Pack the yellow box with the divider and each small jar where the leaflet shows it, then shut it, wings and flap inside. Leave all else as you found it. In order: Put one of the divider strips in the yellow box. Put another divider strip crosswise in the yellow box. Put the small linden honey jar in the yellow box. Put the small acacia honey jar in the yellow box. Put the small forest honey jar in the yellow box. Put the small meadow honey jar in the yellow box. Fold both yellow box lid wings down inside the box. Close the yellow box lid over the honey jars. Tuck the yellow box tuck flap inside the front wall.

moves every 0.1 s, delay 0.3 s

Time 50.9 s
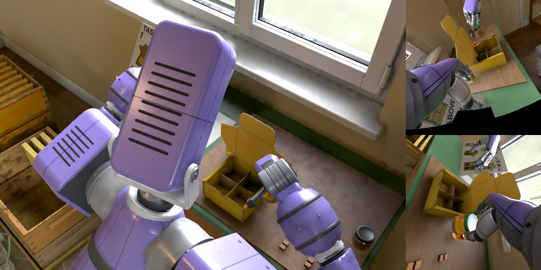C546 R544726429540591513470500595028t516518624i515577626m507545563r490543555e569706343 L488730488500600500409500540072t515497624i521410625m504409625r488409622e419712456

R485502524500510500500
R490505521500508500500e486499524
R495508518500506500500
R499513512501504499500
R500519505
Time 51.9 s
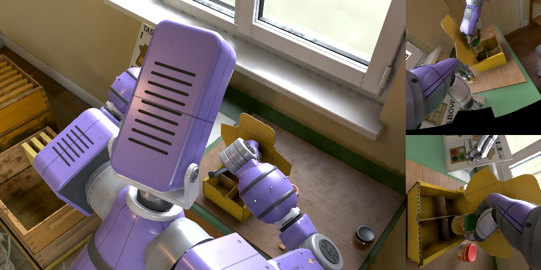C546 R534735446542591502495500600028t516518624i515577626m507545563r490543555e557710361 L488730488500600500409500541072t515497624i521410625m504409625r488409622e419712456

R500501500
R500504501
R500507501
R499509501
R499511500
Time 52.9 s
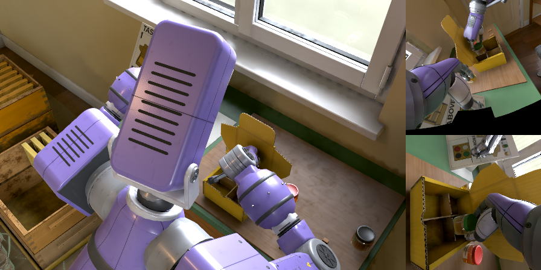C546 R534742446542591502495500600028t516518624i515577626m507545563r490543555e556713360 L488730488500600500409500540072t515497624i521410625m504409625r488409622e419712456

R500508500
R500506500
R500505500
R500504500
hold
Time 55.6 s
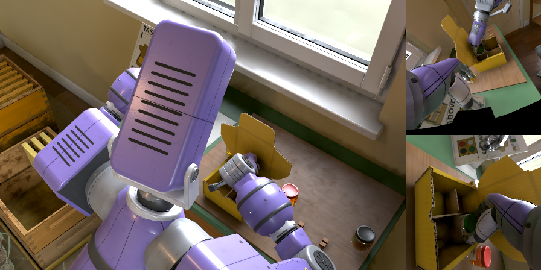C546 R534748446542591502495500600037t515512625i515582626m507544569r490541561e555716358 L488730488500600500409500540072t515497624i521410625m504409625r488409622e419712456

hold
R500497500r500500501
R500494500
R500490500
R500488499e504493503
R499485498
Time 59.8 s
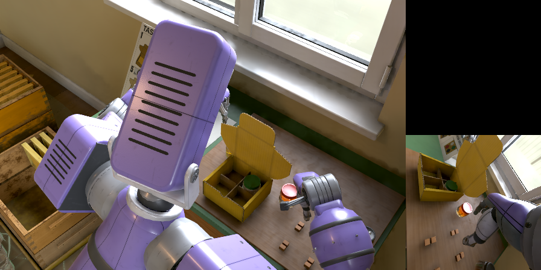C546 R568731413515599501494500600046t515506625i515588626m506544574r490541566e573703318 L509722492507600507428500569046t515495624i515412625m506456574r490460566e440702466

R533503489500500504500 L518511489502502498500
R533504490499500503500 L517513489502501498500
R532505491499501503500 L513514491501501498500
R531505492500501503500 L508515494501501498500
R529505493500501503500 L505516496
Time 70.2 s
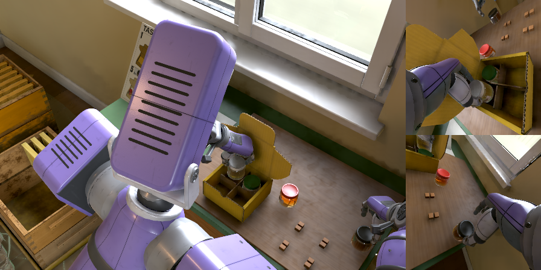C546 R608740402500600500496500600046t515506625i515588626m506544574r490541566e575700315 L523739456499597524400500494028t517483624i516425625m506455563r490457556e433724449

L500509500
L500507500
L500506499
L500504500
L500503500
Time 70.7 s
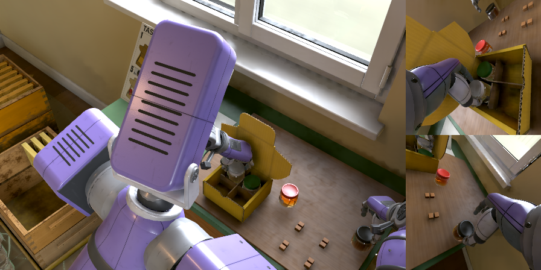C546 R607740402500600500496500600046t515506625i515588626m506544574r490541566e575700315 L523745457499597524400500494028t516483625i516424626m506455563r490457556e431725447

hold
hold
hold
L500500500t501489498i501510498
Lt501500500i500501500
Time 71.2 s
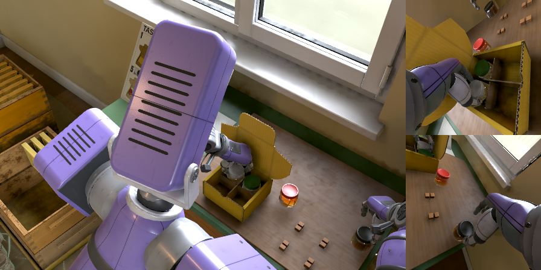C546 R608740402500600500496500600046t515506625i515588626m506544574r490541566e575700315 L523747456499597524400500494028t515483625i516424626m506455563r490457556e430726446

Lt500501500i500499500
Lt500502500i500499500
Lt499502500i500498500
Lt499502500i500498500
Lt499503500i500496500m500501504r500502504
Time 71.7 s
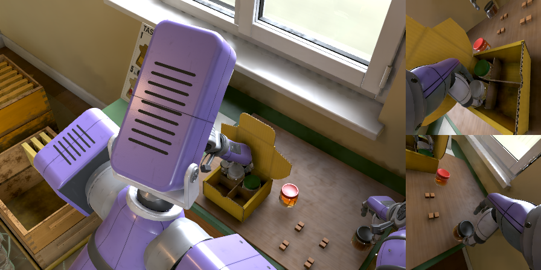C546 R608740402500600500496500600046t515506625i515588626m506544574r490541566e575700315 L523747456499597524400500494031t516485625i515422626m506455563r490457556e430726446

Li500497500m500502507r500501505
Lt500501500m500502508r500501505
Lm500500506r500501504
Lm500499505r500501504
Lr500501504
Lr500500505
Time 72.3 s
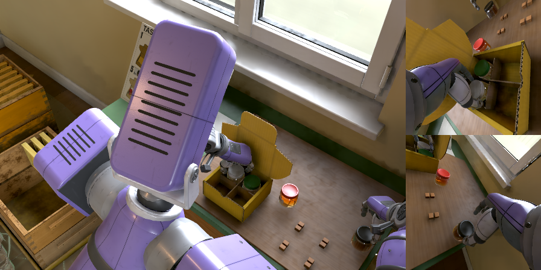C546 R607740402500600500496500600046t515506625i515588626m506544574r490541566e575700315 L523747456499597524400500494035t515488625i515418626m506458570r490458561e430726446

Lm500500501r500500506
Lr500500506
hold
hold
L500493500
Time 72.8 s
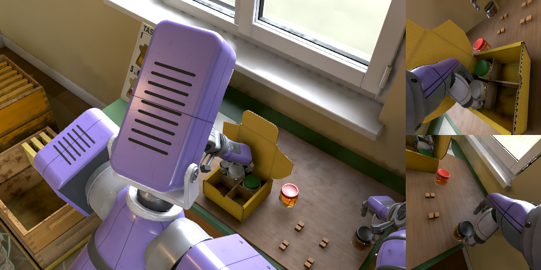C546 R607740402500600500496500600046t515506625i515588626m506544574r490541566e575700315 L523747456499597524400500494036t515488625i515418626m506456574r490460567e430726446

L500485500r499500501
L498479499r499500500
L495477499r499499497
L492479500r500500496
L489483501498501500500
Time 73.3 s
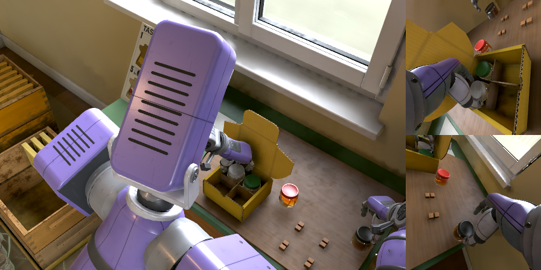C546 R608740402500600500496500600046t515506625i515588626m506544574r490541566e575700315 L523743456499597524400500494036t515488625i515418626m506457574r490460571e432724448

L483487503496503500500r501500498e487493504
L477489507495505500500
L473491511494505500500
L473492514494505501500
R500503500 L475494517494506501500
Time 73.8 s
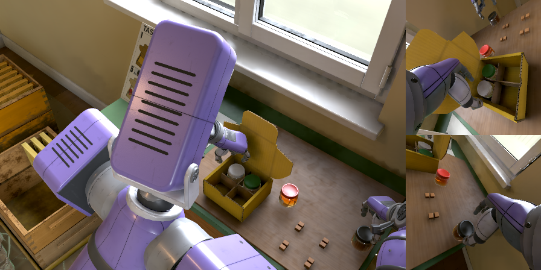C546 R608740402500600500496500600046t515506625i515588626m506544574r490541566e575700315 L517734457500598521400500497036t515488625i515418626m506457574r490460566e426720451

R501506500 L478496519495508501500
R501508500 L480496519495509501500
R500508500e500499499 L480496519496508501500
R500508500 L481496520496508501500
R501508499 L482497519496508501500
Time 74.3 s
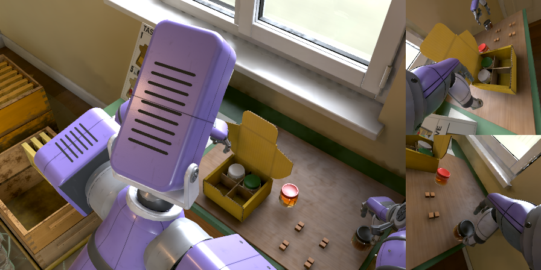C546 R608742402500600500496500600046t515506625i515588626m506544574r490541566e574700315 L504730465501599511400500510036t515488625i515418626m506457574r490460566e413712453

R500509500 L484498518496508501500e496495502
R500509500 L484498518496507501500
R500508500 L486499516497506501500
R501507499 L487499515497506501500
R501504499 L492500509
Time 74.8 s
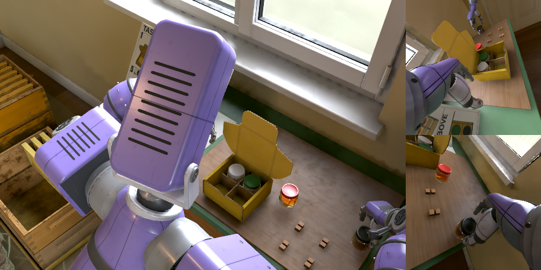C546 R608746402500600500496500600046t515506625i515588626m506544574r490541566e574701315 L494729474501600503403500525036t515488625i515418626m506457574r490460566e409708455

hold
R500500500 L500500500
hold
Rt500503500i500498500
Rt500505500i500496500
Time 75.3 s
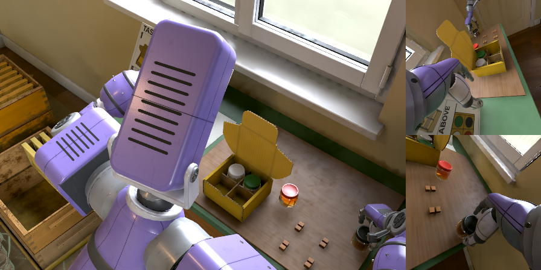C546 R608748402500600500496500600046t515506625i515588626m506544574r490541566e574702315 L490728479500600500405500531036t515488625i515418626m506457574r490460566e409706456

hold
Rt500504500i500496500
Rt500504500i500496500
Ri500496500
Rt500503500i500496500
Rt500503500i500495500
Rt500503500i500495500
Rt500504500i500495500
Rt500504500i500499500
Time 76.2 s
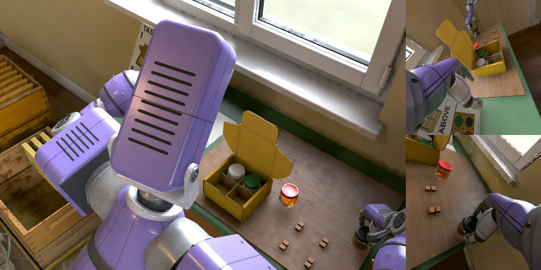C546 R608748402500600500496500600031t515515625i515578626m506544574r490541566e574702315 L490728479500600500405500531036t515488625i515418626m506457574r490460566e409706456

Rt500502500i500496500
Rt500510498i501489498m500500498r500500498
Rt501517497i502481496m500500497r500500497
Rt501520496i502479495m500500497
Rt501521496i502478495m500500497r500500497
Rm500500497r500500497
Ri503479496m500500497
Rm500500497r500500497
hold
R500497500m500500497r500501497
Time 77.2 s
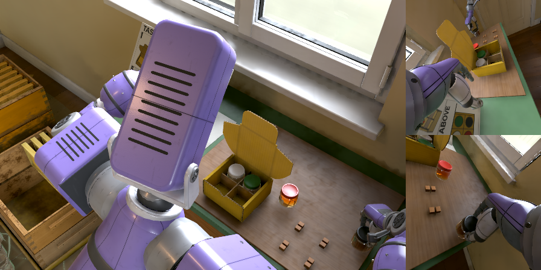C546 R608749402500600500496500600028t515517624i514575625m507544569r490541561e574702315 L490728479500600500405500531036t515488625i515418626m506457574r490460566e409706456

R500495500
R499492500
R498491500t502521496m500501498r500501498
R498490500
R498491500
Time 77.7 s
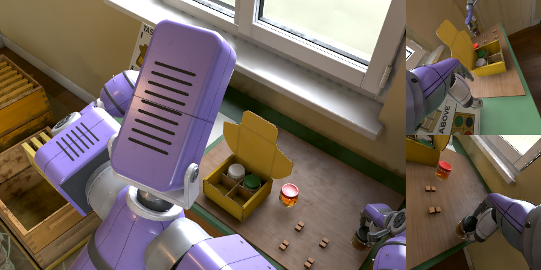C546 R608747402500600500496500600028t515517624i515575626m507544565r490542558e574701315 L490728479500600500405500531036t515488625i515418626m506457574r490460566e409706456

R498494500
hold
hold
hold
R494492501
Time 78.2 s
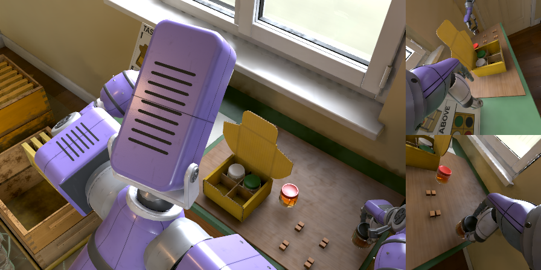C546 R607744402500600500496500600029t515517624i515575626m507545563r490542556e574700314 L490728479500600500405500531036t515488625i515418626m506457574r490460566e409706456

R487484503
R483479504
R481480504
R480483505
R478486505
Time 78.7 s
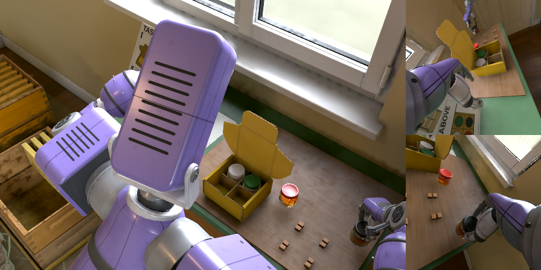C546 R604740402500600500496500600029t515517624i515575626m507545563r490542556e575699313 L490728479500600500405500531036t515488625i515418626m506457574r490460566e409706456

R475487505
R473489505
R470490506
R467491506
R465492507
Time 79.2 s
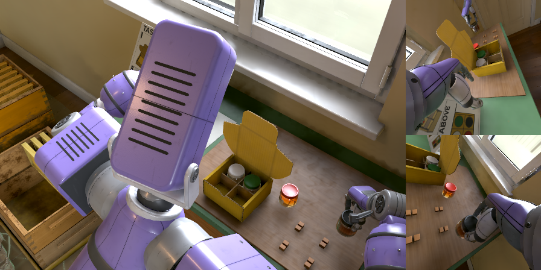C546 R592731405501600500496500600029t515517624i515575626m507545563r490542556e575698312 L490728479500600500405500531036t515488625i515418626m506457574r490460566e409706456

R464492508
R465493509
R464494510
R465497511e500503514
R465498512
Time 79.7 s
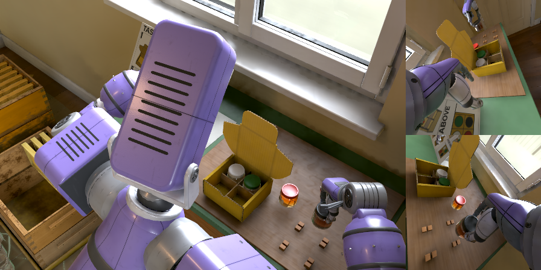C546 R574727409500600500496500600029t515517624i515575626m507545563r490542556e575700314 L490728479500600500405500531036t515488625i515418626m506457574r490460566e409706456

R467498513
R467499515
R467500516
R467500517
R469500517
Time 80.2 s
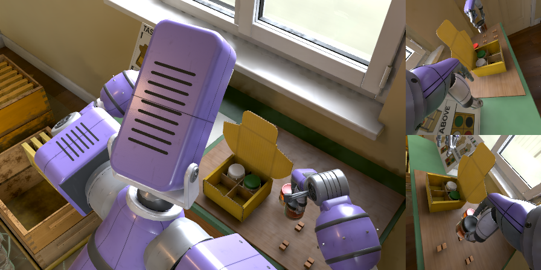C546 R556726415500600500496500600029t515517624i515575626m507545563r490542556e574703324 L490728479500600500405500531036t515488625i515418626m506457574r490460566e409706456

R471500517
R473499517
R473500518
R474501519
R475503519
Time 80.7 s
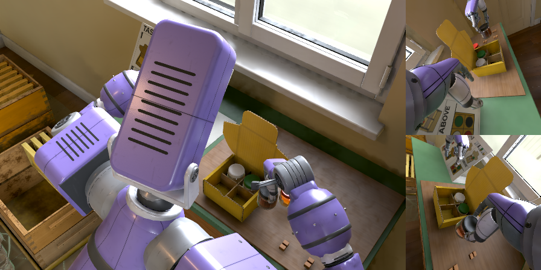C546 R539726424500600500496500600029t515517624i515575626m507545563r490542556e570706339 L490728479500600500405500531036t515488625i515418626m506457574r490460566e409706456

R479505516
R484508512
R490514507
R494518503
R497513501
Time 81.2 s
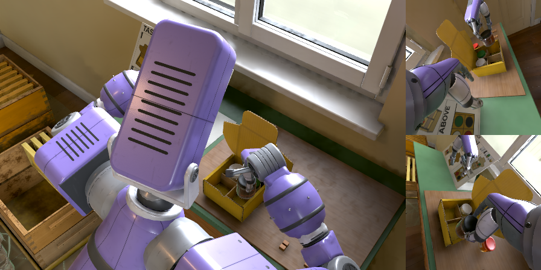C546 R527728433500600500496500600029t515517624i515575626m507545563r490542556e564709351 L490728479500600500405500531036t515488625i515418626m506457574r490460566e409706456

R499505500
hold
hold
R501502499e503498499
R501505499
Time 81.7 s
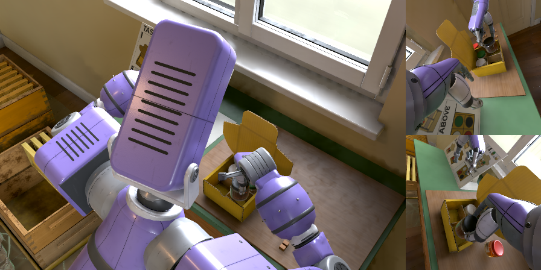C546 R524734435500600500496500600029t515517624i515575626m507545563r490542556e562712350 L490728479500600500405500531036t515488625i515418626m506457574r490460566e409706456

R501507499
R500509500
R500511501
R500512501
R500512501
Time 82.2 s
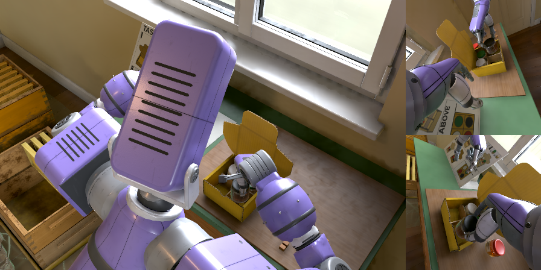C546 R525737434500600500496500600029t515517624i515575626m507545563r490542556e563712349 L490728479500600500405500531036t515488625i515418626m506457574r490460566e409706456

R500513501
R500511501
R500509501
R500508500
R500506500
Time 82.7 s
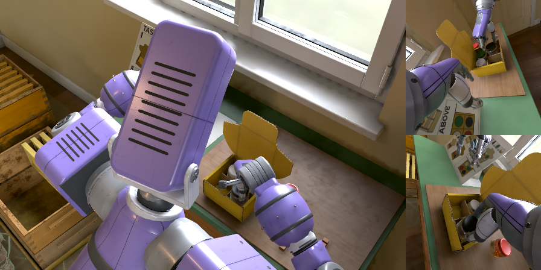C546 R525743435500600500496500600029t515517624i515575626m507545563r490542556e561715347 L490728479500600500405500531036t515488625i515418626m506457574r490460566e409706456

R500504500
R500503500
hold
hold
hold
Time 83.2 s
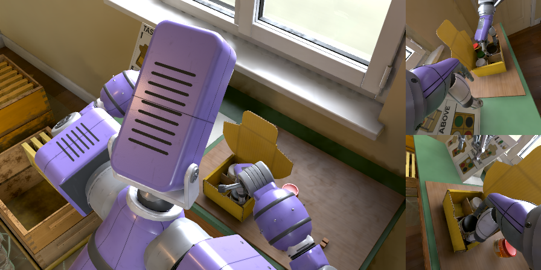C546 R525747435500600500496500600029t515517624i515575626m507545563r490542556e560717346 L490728479500600500405500531036t515488625i515418626m506457574r490460566e409706456

R500500500t501511498i501490498
Rt499500500i500499500
Rt500499500i500501500
Rt500498500i500501500
Rt500498500i500502500
Rt500498500i500502500
Rt500497500i500503500
Rt500499500i500503500m500499503r500499503
Rm500499507r500499505
